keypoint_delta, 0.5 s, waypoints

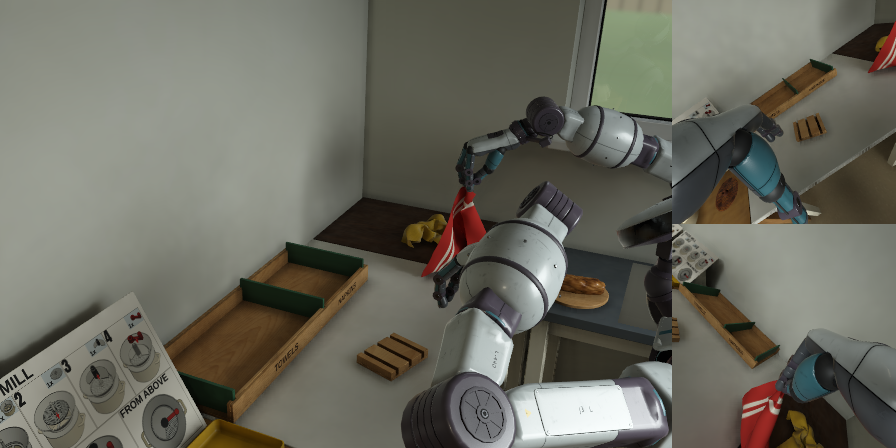R 361 698 1829, -26 97 2, -96 -26 7, 0, tips 16 62 150, 28 59 153, 3 62 155. L 286 715 1243, 5 100 2, 86 -3 -51, 119, tips 21 14 152, 30 -130 154, 6 -130 154. Base. Camera 1803, 1 41 91, 100 -1 0

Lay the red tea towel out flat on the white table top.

R500500501500501499500501499t508518492i501486493m503489495 L461528657550468518583496559 B500500500
